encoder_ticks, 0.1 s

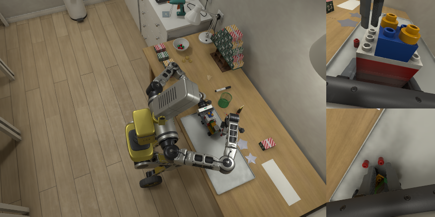R joints 96 31 -92 95 -85 91 -83, 460 -109 68, 0 0 -100, -55 -83 0, 21. L joints 63 50 -86 114 122 -19 122, 402 -10 41, 14 -94 -31, -99 -15 0, 64. Torso joints 229. Base. Camera -115 -569 1454, 14 46 -88, 97 -24 2
3145,2401,999,3126,1086,3078,1104,21,2768,2614,1073,3348,3435,1834,3436,64,229,0,0,2048

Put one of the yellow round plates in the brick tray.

3201,2377,1025,3119,1141,3126,1193,21,2765,2614,1076,3348,3436,1835,3432,53,230,0,0,2048
